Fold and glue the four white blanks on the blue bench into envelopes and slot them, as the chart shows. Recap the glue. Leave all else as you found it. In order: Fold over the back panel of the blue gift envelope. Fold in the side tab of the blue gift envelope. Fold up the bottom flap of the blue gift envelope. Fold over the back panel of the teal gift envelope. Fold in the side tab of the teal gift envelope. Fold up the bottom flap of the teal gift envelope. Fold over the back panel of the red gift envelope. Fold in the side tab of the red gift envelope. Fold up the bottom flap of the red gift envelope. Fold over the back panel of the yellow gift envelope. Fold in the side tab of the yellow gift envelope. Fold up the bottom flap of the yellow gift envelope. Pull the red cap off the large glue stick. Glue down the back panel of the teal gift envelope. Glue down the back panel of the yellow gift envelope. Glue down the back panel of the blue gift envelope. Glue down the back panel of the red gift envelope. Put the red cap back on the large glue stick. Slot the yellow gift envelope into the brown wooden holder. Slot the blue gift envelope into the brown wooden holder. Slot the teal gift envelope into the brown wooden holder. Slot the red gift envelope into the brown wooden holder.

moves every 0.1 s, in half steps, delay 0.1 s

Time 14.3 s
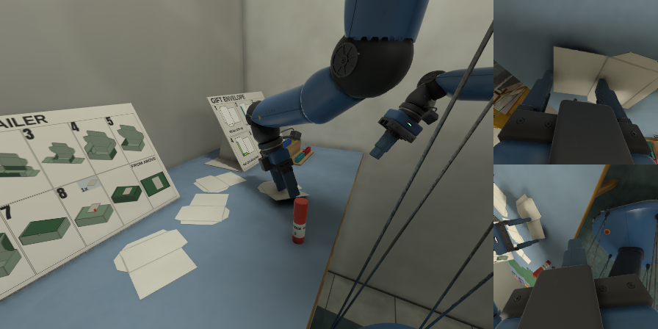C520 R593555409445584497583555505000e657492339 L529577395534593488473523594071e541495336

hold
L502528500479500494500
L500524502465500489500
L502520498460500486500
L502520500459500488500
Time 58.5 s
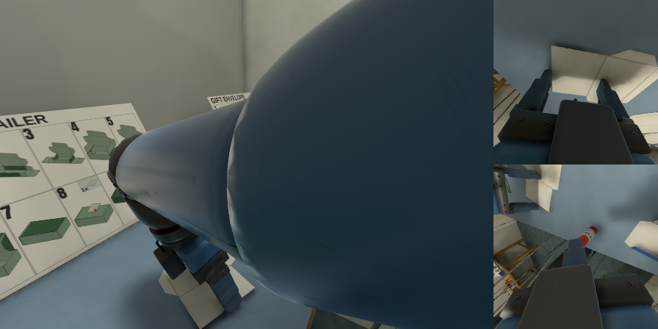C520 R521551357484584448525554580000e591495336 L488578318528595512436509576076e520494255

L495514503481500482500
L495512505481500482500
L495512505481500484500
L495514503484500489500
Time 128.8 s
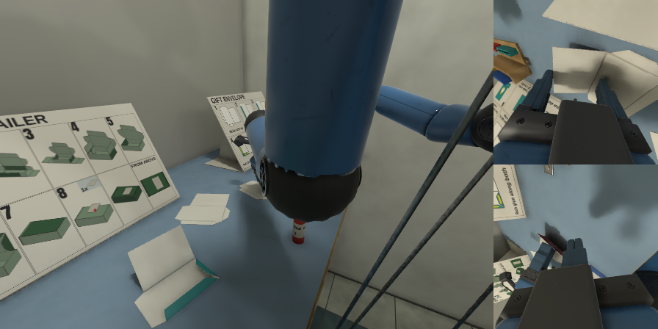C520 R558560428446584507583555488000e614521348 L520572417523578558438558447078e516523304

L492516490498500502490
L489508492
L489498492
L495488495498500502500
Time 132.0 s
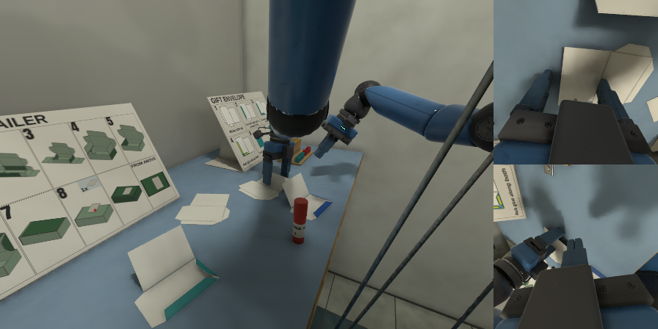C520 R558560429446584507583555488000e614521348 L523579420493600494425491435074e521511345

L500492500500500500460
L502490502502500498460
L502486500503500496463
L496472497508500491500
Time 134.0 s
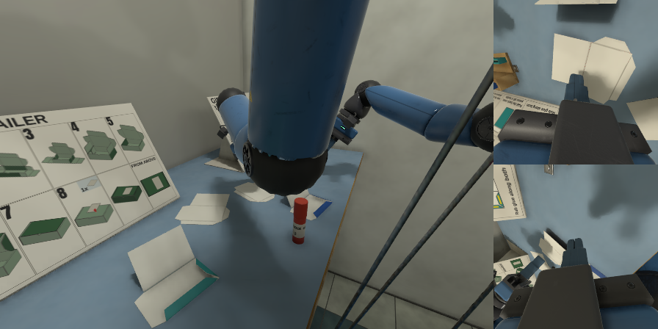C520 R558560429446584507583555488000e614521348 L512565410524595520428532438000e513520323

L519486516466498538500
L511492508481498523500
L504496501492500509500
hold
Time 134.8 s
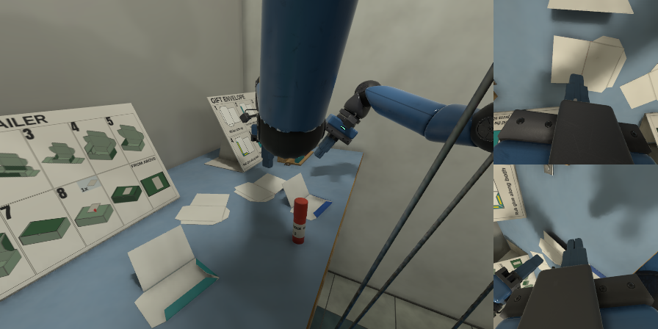C520 R558560429446584507583555488000e614521348 L515563413500600500425500434000e516516334

L507500507500500500540
L509506508500500500540
L511514508502500500540
L509524508502500500540
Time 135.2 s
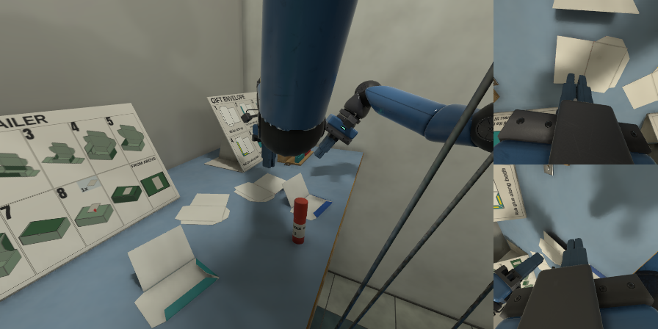C520 R558560429446584507583555488000e614521348 L517564414500600500425500434021e517515335

L506530503500500500540
L502520502500500500534
hold
hold
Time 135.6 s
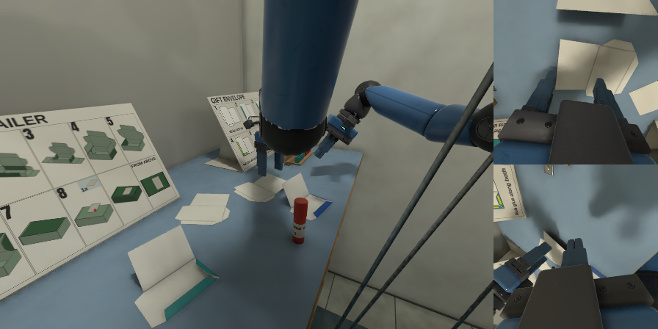C520 R558560429446584507583555488000e614521348 L518569415500600500425500434076e517515336

L500500498
hold
hold
L498498500
hold
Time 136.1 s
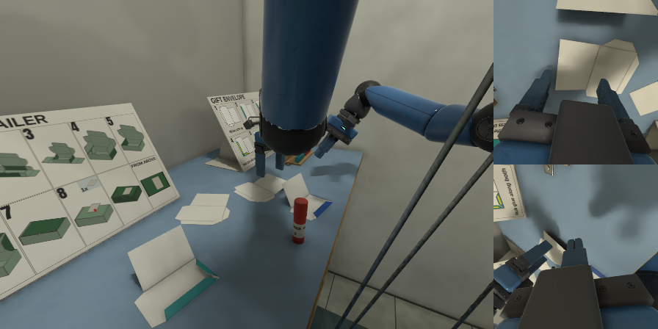C520 R558560429446584507583555488000e614521348 L518569415500600500425500434076e517515335

hold
hold
L504504501498500502489
L506510503495500505500
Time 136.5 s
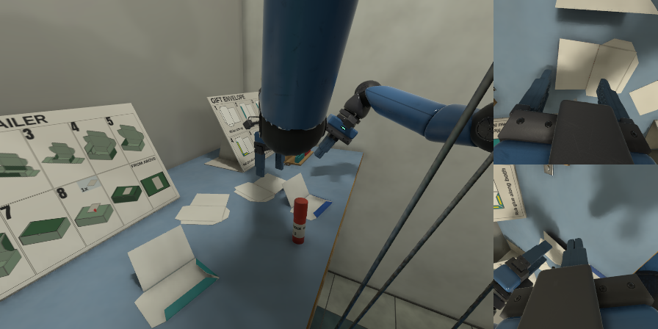C520 R558560429446584507583555488000e614521348 L518569415500600500425500434076e517515335

L507512505495500507500
L507510505495502507500
L507512505495502507500
L507516503495500507500
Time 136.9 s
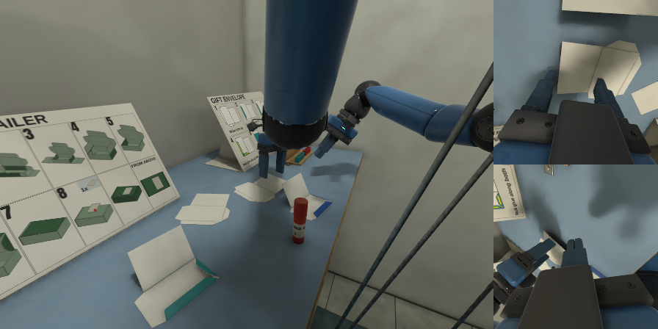C520 R558560429446584507583555488000e614521348 L519572416494600495424492435065e519513339

L506530503
L502540500
L498528498
L498508500500500500500
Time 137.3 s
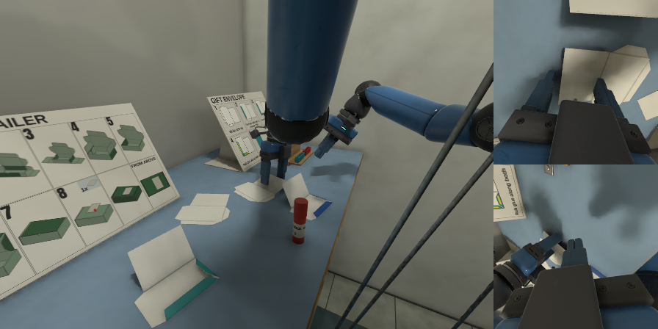C520 R558560429446584507583555488000e614521348 L520579416493600494425490435065e519513341

L500500500
hold
L500500500500500500460
L500500500500500500460
L500500500500500500460
hold
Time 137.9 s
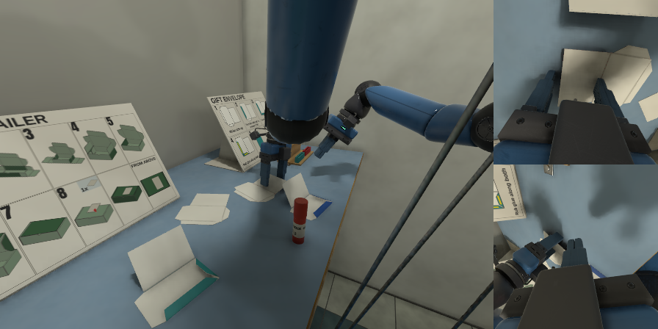C520 R558560429446584507583555488000e614521348 L520579417493600494425490435063e519513341

L500500500500500500460
L500500500500500500460
L500508498500500498465
hold
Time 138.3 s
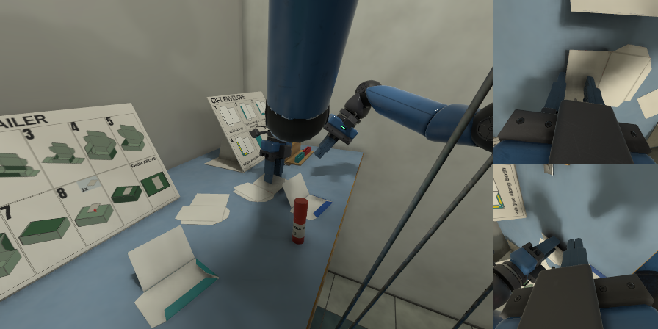C520 R558560428446584508583555488000e614520348 L520577417491599493425489435029e520512342

hold
hold
hold
hold
hold
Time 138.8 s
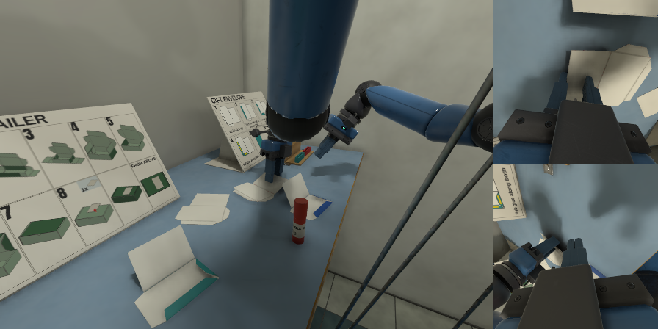C520 R558560429446584507583555488000e614521348 L520577417491599493425489435028e520512342

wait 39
L499514496
L498512498
L500508498503500494500
L502504498
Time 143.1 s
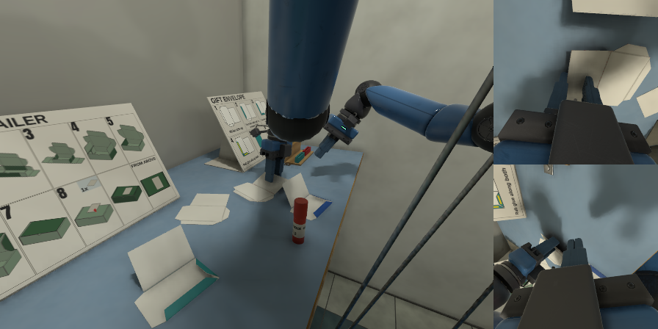C520 R558560429446584507583555488000e614521348 L520576417491599493425489435026e520512342

L502500500505500493500
L499488496510500488500
L493474493514500482500
L488472488514500482500
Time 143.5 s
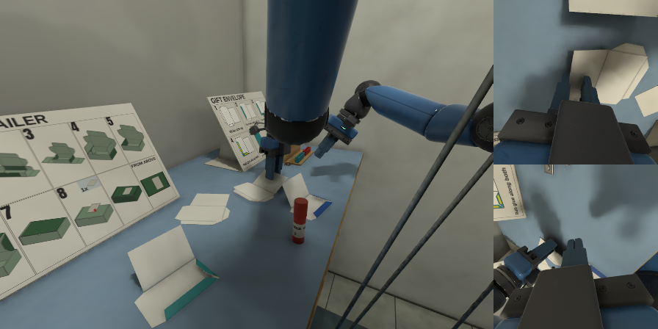C520 R558560429446584507583555488000e614521348 L520574417494600496424493435020e519513340

L486478487513500484500
L483484484516500481500
L479488482519500477500
L475494479521500474500
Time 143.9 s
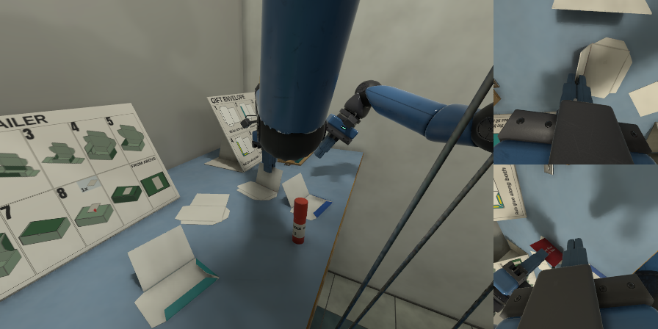C520 R558560429446584507583555488000e614521348 L516567414506600506425508435000e516517332

L474490479524500470500
L472494474526500468500
L472502474528500469500
L472512474531500465500
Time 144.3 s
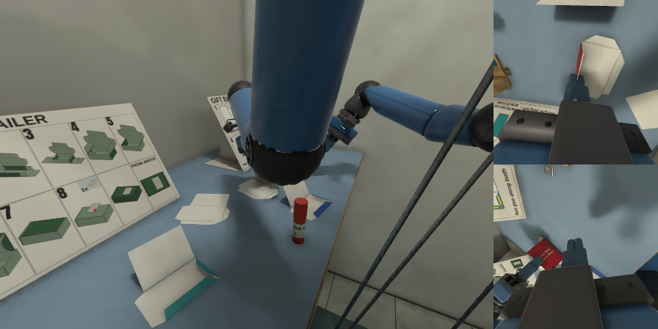C520 R558560429446584507583555488000e614521348 L510565408530592525430539440000e512522315

L474516477528500469500
L490506490505500495500
L509492506479500525500
L521482518463500544500
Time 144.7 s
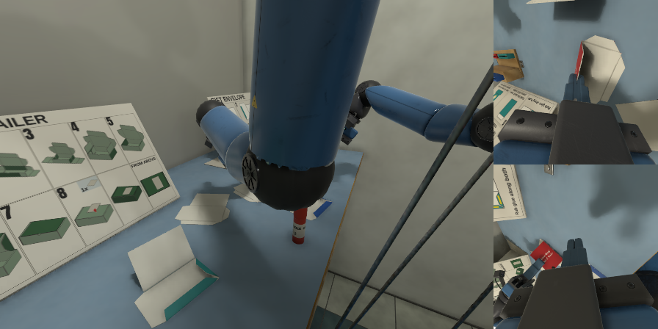C520 R558560429446584507583555488000e614521348 L506567405540585534435553445000e512522312

L523480521456500549500
L523482521458500547500
L521488518466500540500
L512492510479500523500
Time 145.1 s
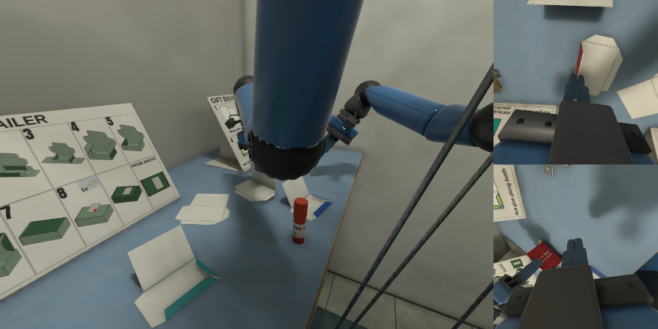C520 R558560429446584507583555488000e614521348 L511564409511599509425514436000e514519325

L504496503
hold
L500500498502500500500
L500500500
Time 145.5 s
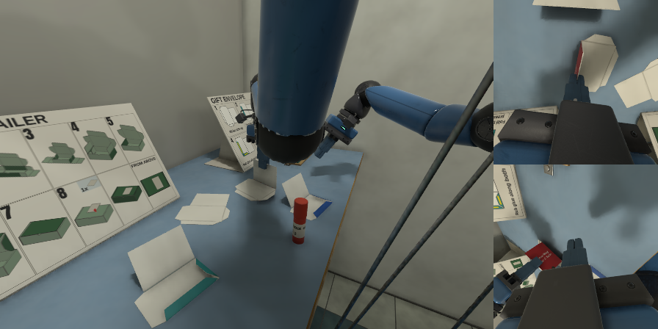C520 R558560429446584507583555488000e614521348 L512563410501600500424501435000e515517331

hold
hold
hold
L504500503500500500540
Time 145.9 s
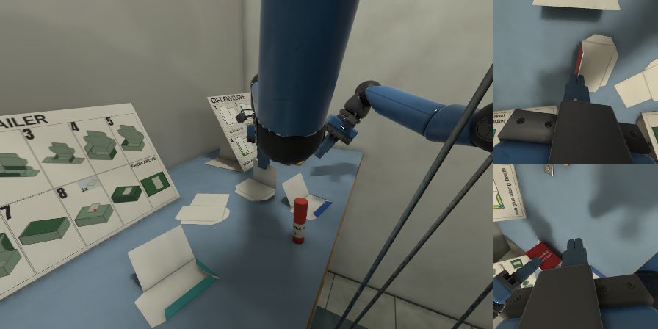C520 R558560429446584507583555488000e614521348 L512563410500600501424501435000e515517331

L507500505500500500540
L509504508500500500540
L511512508500500500540
L509526506500500500540
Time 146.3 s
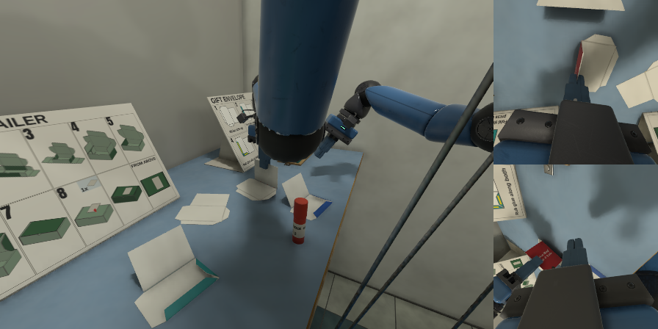C520 R558560429446584507583555488000e614521348 L513563411500600501424501435001e516517332

L504532503500500500540
L500522498500500500540
L500506498500500500532
hold
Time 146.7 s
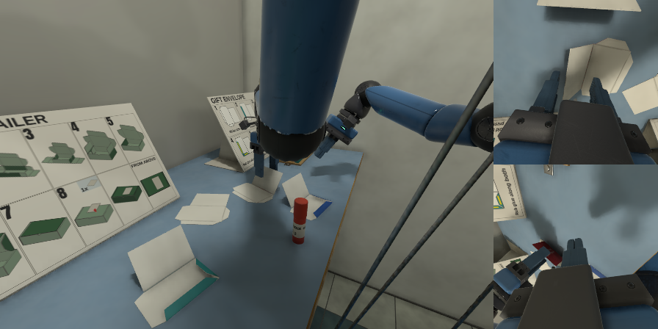C520 R558560429446584507583555488000e614521348 L515569412500600500424500435066e516517332

hold
L492514500
L484530499
L486538499
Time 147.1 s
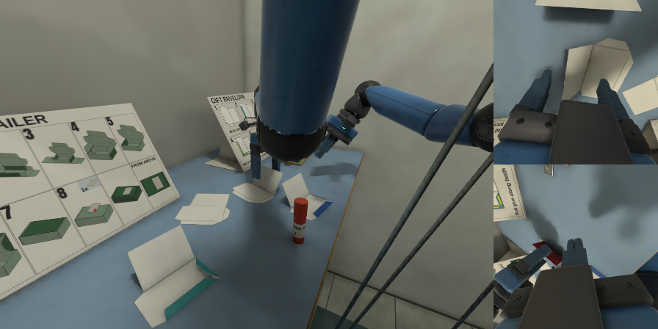C520 R558560429446584507583555488000e614521348 L513571412500600500424500435076e516517332

L494536499500502500500
L498522498
hold
hold
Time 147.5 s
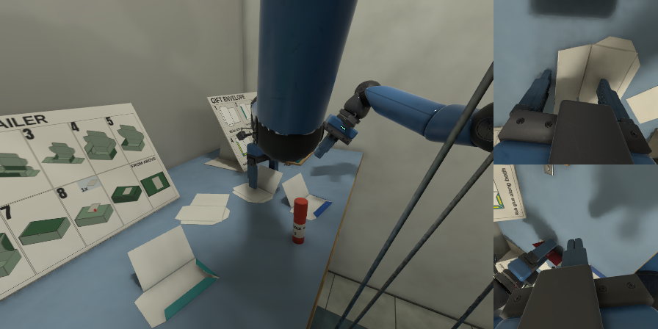C520 R558560429446584507583555488000e614521348 L512577412500600500424500435076e515517332

hold
L500512502502500498460
L500522502502500498460
L500516500500500498460
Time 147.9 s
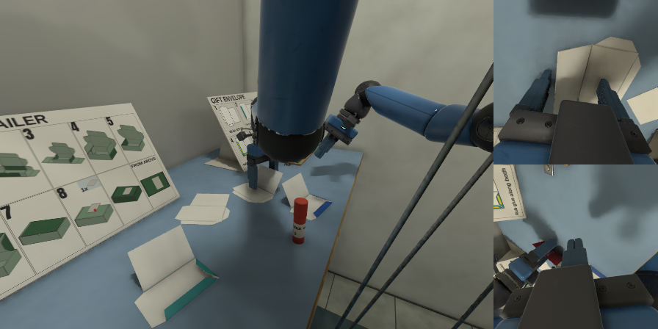C520 R558560429446584507583555488000e614521348 L512578412501600501424501436076e515517332

hold
L502504500502500498460
L502504500502500498460
L502504500500500500460
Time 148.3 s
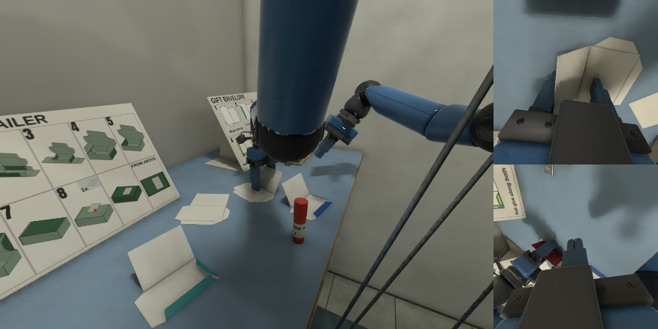C520 R558560429446584507583555488000e614521348 L512580412501600501424502435038e515517332

L502504500500500500468
L502504502
hold
hold
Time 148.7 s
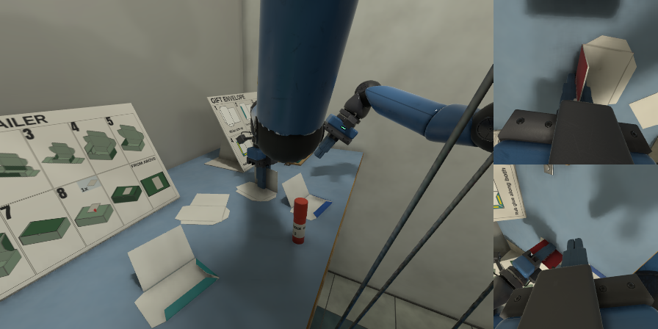C520 R558560429446584507583555488000e614521348 L512580412501600501424501435005e515517332

hold
R475518483 L500460500500498500500
R450536464 L502420500500494500500
R442544454 L500426502498480502500
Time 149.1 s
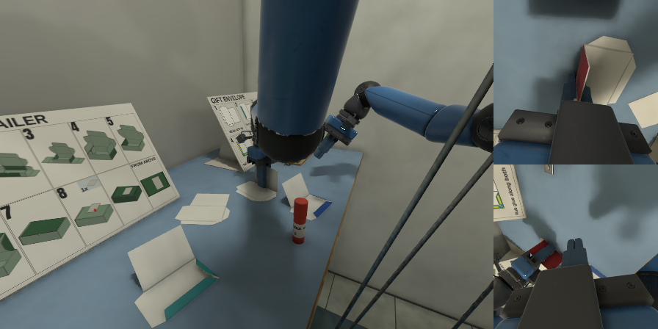C520 R554563426446584507583555488000e613521346 L512574412501600501425502434005e515517332

R443544455 L498454502493464505500
R452546464 L497478504491450504500
R466544475 L497494504489442506500
R482528486 L497498504489440506500
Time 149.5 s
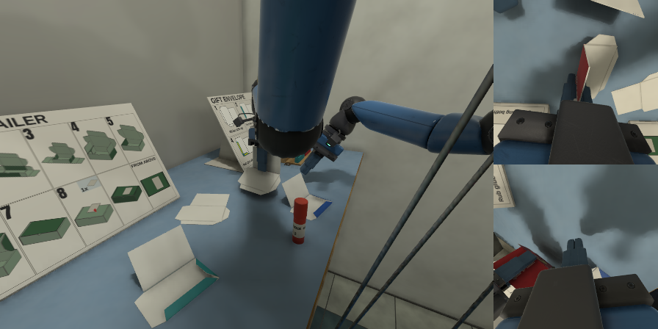C520 R543573418446584507583554488000e612522343 L512565412499600496448496415005e516515337

L499498504489440504500
L500498502489438502500
L500498502490438500500
L500498502490440500500
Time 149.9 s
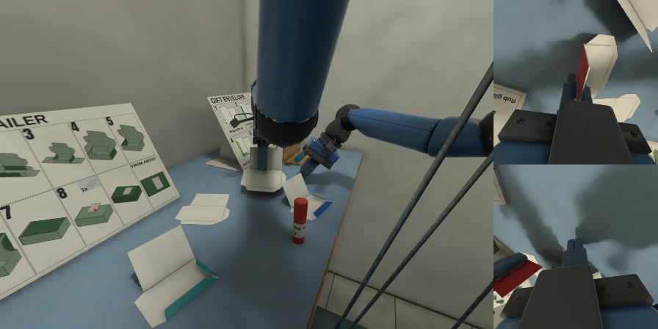C520 R541575417446584507583555488000e612522342 L512565413500599487492487401005e515512342

L499498504488440498500
L502498502489438496500
L503498505491438496500
L503500505491440496500
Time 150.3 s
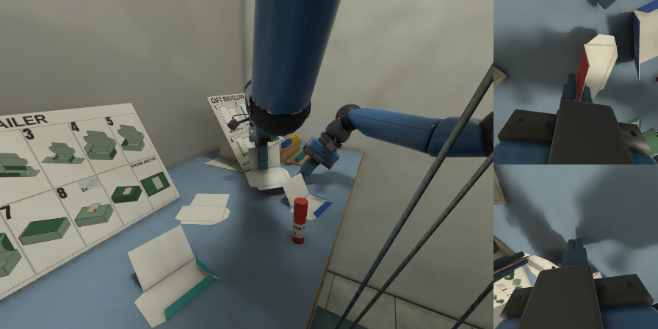C520 R541575417446584507583555488000e612522342 L512565414508598481532480407005e513510346

L503498505491440494500
L503496505491438492500
L503498507492438490500
L504498509494440491500
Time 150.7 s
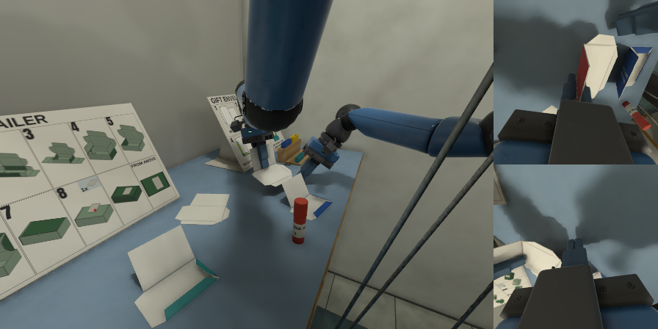C520 R541575417446584507583555488000e612522342 L513565415521596481569472433005e510509347

L502498509494440491500
L502498509496438489500
L502498509496442489500
L501498504497466493500
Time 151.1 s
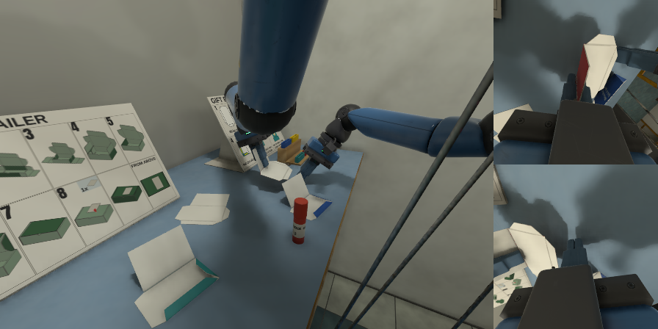C520 R541575417446584507583555488000e612522342 L513564418537593492590462478005e507511344

hold
L500500500500498500500
L502500500
hold
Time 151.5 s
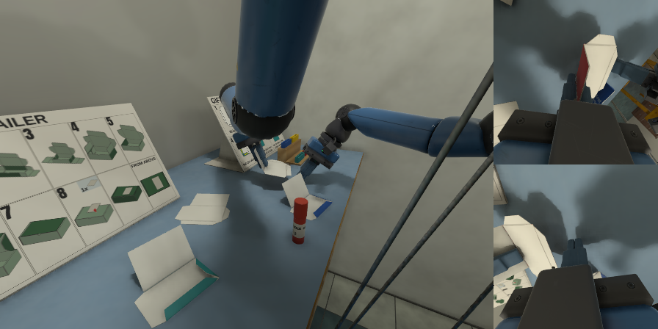C520 R541575417446584507583555488000e612522342 L513564418539592495591460487005e507511343

hold
hold
R475510503 L500504500502500502500
R454518506 L498510500501500504500
R462516505 L498522500501500504500
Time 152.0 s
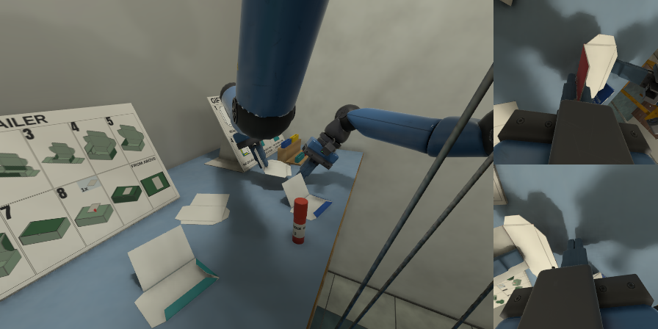C520 R538577417446584507583555488000e610521345 L513565418538592495591461487005e507511343

R481510503 L500530500500500508500
L502532500503500519500
L500528498504500531500
L500526498505500536500
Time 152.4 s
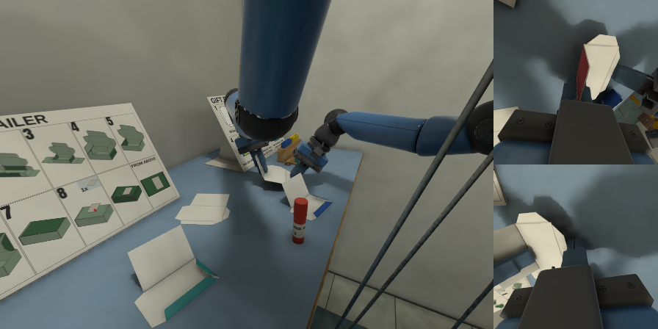C520 R534579418446584507583555488000e608520346 L513571418528596496595472487005e510512341

R498500500 L500524500504500533500
L500524500503502529500
L500524498504502523500
L500524498503500515500
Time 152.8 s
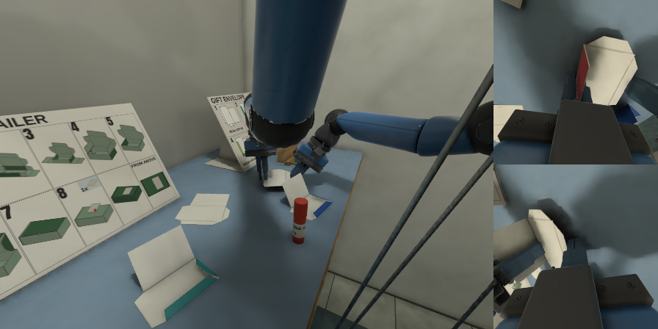C520 R534579418446584507583555488000e608520346 L513576418506600499599493486005e514514339

R498500502 L498522498500500508500
R489498502 L498514500
R479496502 L500506500
R473494503
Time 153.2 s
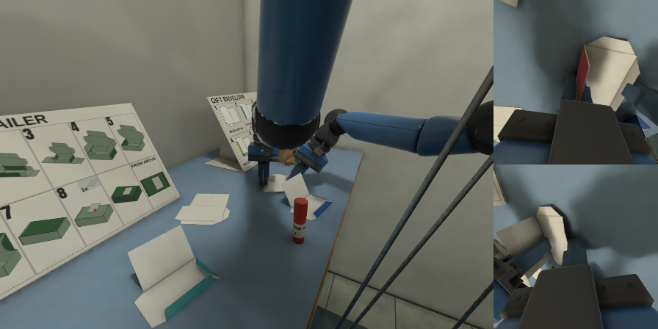C520 R533579418446584507583554488000e607520347 L513580418499600500599501486005e515514338

R473494505
R481498504
R487502504
R494518501
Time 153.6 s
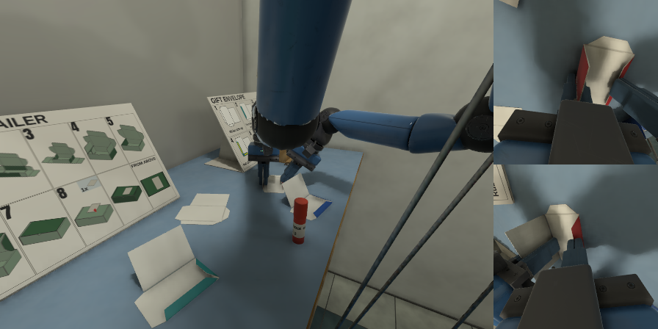C520 R528578419446584507583555488000e605519349 L513580418499600500599501486005e515514338

R498530500
R500528498
hold
hold
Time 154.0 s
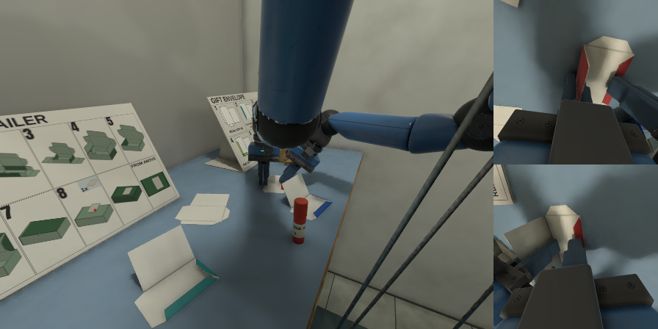C520 R528579419445583508582556488000e605519349 L513580418498600500599502486005e515514339

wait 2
R498528498
hold
R500522498
R502500498
R504478499
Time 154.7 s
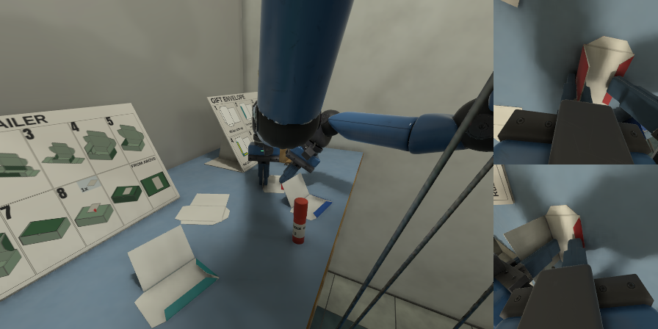C520 R528579419445583508582556488000e605519349 L513580418498600500599502486005e515514339

R504476501
hold
R502498500
hold
